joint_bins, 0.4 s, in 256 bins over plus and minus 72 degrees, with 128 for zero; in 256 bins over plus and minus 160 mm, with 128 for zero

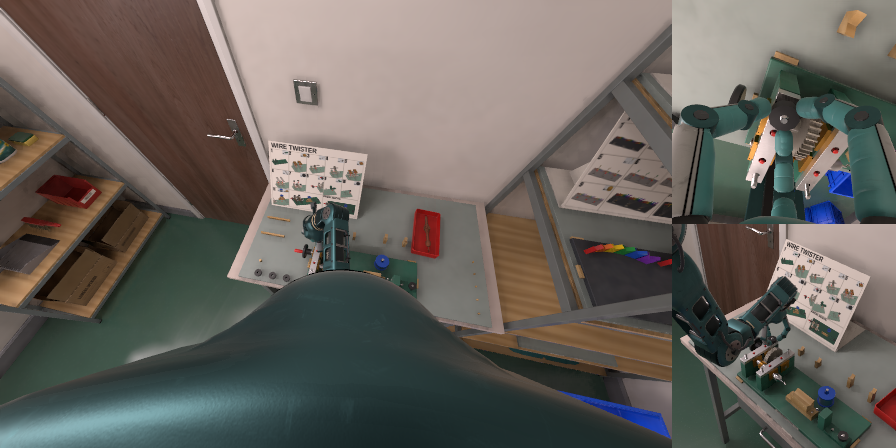R joints -4 12 87 37 -83 112, 470 96 123, 0 0 -100, -29 -96 0, 29, tips 0 -23 151, 19 11 151, -20 11 151. Torso joints 841. Base. Camera 97 4 919, 50 3 -87, 7 -100 0

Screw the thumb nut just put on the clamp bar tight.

129 131 123 131 121 117 48 128 128 128 128 128 128 128 128 128 128 128 128 128
